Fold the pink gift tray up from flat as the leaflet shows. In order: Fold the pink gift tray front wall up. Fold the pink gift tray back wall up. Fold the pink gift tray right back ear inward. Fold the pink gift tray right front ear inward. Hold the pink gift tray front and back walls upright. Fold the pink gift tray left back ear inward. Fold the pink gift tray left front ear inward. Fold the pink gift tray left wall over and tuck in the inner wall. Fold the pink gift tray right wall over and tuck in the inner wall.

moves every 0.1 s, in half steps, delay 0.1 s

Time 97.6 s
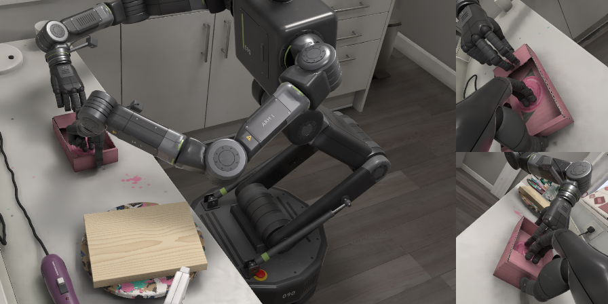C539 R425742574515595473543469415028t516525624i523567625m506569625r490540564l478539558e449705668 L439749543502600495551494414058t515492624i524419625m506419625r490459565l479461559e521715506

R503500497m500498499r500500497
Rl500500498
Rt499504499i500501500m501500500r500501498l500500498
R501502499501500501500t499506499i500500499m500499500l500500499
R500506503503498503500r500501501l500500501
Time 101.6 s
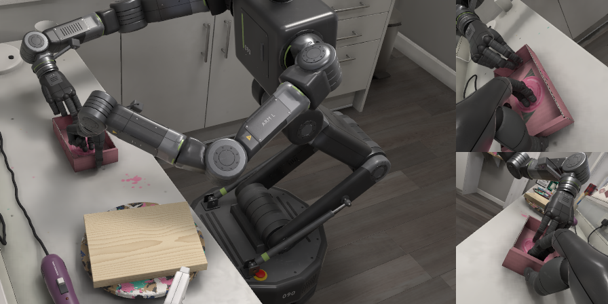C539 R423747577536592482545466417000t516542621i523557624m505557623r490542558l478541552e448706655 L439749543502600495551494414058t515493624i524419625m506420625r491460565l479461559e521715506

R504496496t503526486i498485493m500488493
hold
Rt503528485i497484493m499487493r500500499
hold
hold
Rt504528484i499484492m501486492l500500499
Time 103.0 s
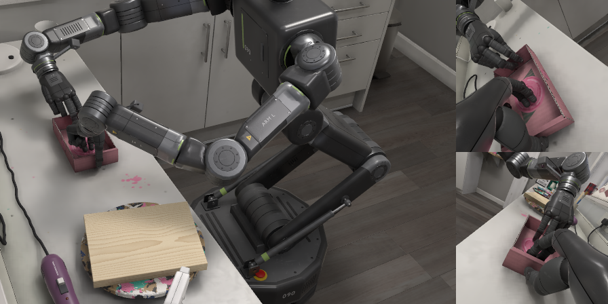C539 R423747577536592482544466417000t516542621i524557624m505556623r490543556l478542551e448706655 L439749543502600495551494414058t515493624i524419625m506420625r491460565l479461559e521715506

R504514496t500514494i498491496m501493496
R504520496501500499500t499511496i499492497m500495497
R506524497t499509497m500495498
R506528497t501510496i499495498m499496498
R506532497t501509497
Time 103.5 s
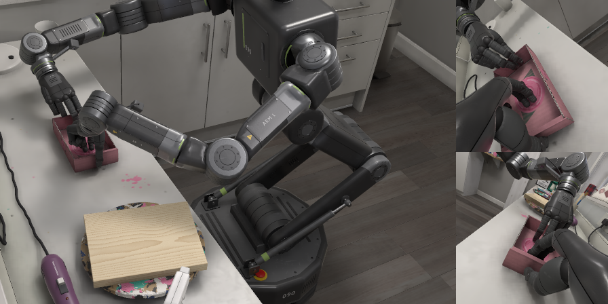C539 R423747577537591482545465418001t516541621i524558624m506557623r489544556l478542551e449706653 L440749543502600495551494414058t515493624i523419625m506420625r491460565l479461559e521715506

R506536497
R506536497t500508498i499495499m500496499
R506536497t500507498
Rm500496498
R506534497
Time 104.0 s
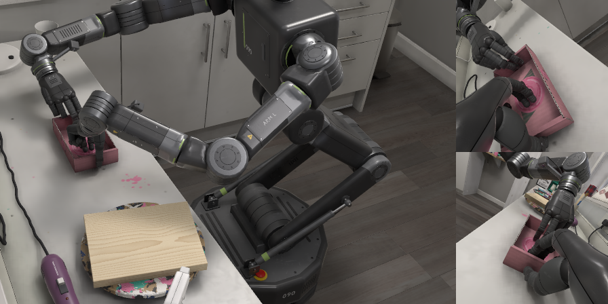C539 R423748577536591481546465418001t517542621i523558625m506558624r489544556l478542551e449706652 L440749543502600495551494414058t514493624i523419625m506420625r491460565l479461559e521715506

Ri499495498r501499499
Rt499506498
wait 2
R506520497t500503499i500498499m500498499 L503506500m500498500
R506508500t500501500i500501500m500500501r500500501 L503502500t501499500i501496500m500496500
R504498499t500499500m500501500r499500500 L504500499t501501500i501494500m500493500r499500501l500500501
R504490499t500499500i500502500m500502500r499500500 L504496499t500502500i500494500
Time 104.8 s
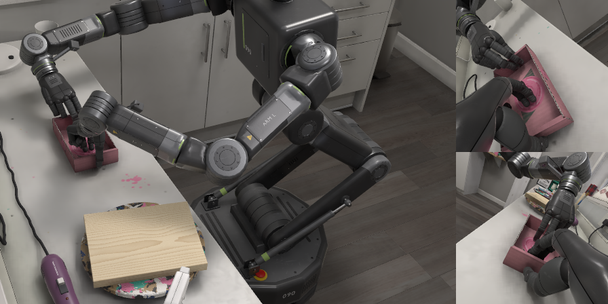C539 R423748577537591482545466418004t517540621i524560625m506558624r489544557l478542551e448706653 L440749543503600495551494414060t515493624i524418625m506417625r490460565l479461559e521715506

R507486498503502500500t500498500i500502500m500502499r500501500 L504492499t500502500i500493500m500494500r500500501
R506486500501502504500t500498500i500503500m500503500r501500500 L506488500m500495500
R504488501502502507500t499488502i500509501m500510501r501498503l501499503 L507484498i500499500
R504488501t498480503i500515501m500516502r500499503l500499503e496488510 L506478497m500500501
R504468504t498477503i500518501m500519501r500498506l501498504 L507458496
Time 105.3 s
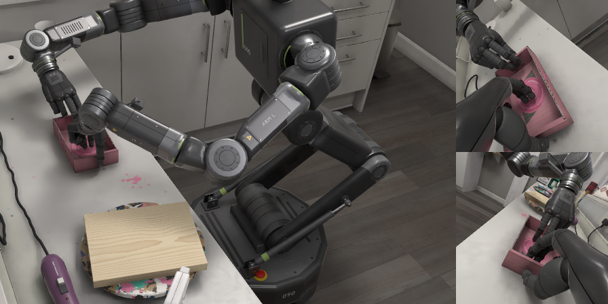C539 R423745577534593483545469416027t516528623i524570625m506570625r490542559l478541553e448705657 L440745543503600494551493414069t515495624i524411625m506410625r490460566l479461560e521714505

R504446510503502503500t499484502r500500504l501499505 L514436494
R509434514507510510500t500491501r500500502l500500503 L524426493500496500500
R517434520512520517500t500496500m500502500r500500502l500500503 L532430492501490501500
R523436525514524520500 L544438492504482501500e529484467
R526442531516524521500 L551444488504476501500
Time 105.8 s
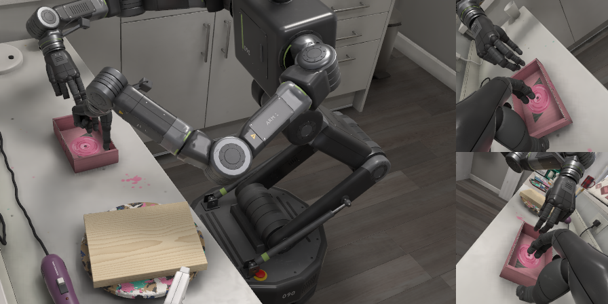C539 R425730581522597487538480410056t515511624i524582626m506583625r490542564l478539558e447697670 L447729541503600495557495418068t515495624i524411625m506411626r490460566l479461560e524709499

R526448536516524521500r500499501l501500501 L559452482506474503500
R523454542514526520500 L563462478506474503500
R515462551514526520500r500499501e514456563 L563470469504474504500
R508472552516522518500i500501500r500499501 L556480465503476503500
R502484535510514513500 L536490474
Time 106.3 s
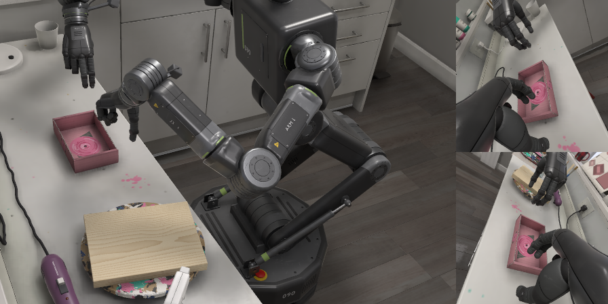C539 R429720593502600498519498402057t515511624i524582626m506583625r490540566l479539559e449686687 L462719534499600499575500433068t515495624i524411625m506411626r490460566l479461560e540708488

L514496491501496499500
hold
R500500500
hold
hold
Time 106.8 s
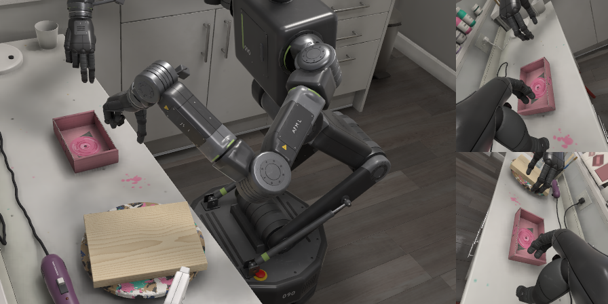C539 R429719594500600500516500401057t515511624i524583626m506583625r490540566l479539559e450685688 L463719533500600500576500435068t515495624i524411625m506411626r490460566l479461560e541708488

hold
R504498501 L504500499
hold
hold
hold
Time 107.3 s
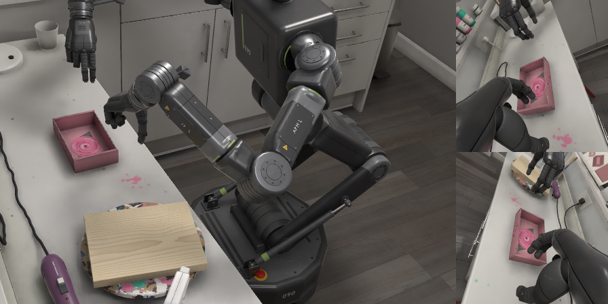C539 R429719595500600500517500401057t515511624i524583626m506583625r490540566l479539559e450685689 L464719533500600500576500435068t515495624i524411625m506411626r490460566l479461560e542708487

hold
hold
hold
hold
hold
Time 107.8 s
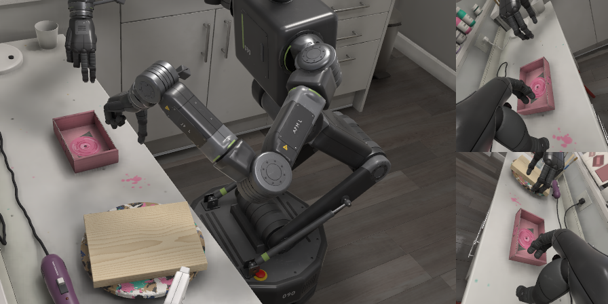C539 R429719595500600500517500401057t515511624i524583626m506583625r490540566l479539559e450685689 L464719533500600500576500435068t515495624i524411625m506411626r490460566l479461560e542708488

hold
hold
hold
hold
hold
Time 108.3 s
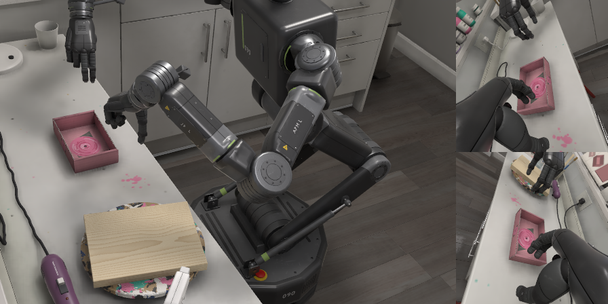C539 R429719595500600500517500401057t515511624i524583626m506583625r490540566l479539559e450685689 L464719533500600500576500435068t515495624i524411625m506411626r490460566l479461560e542708488

done
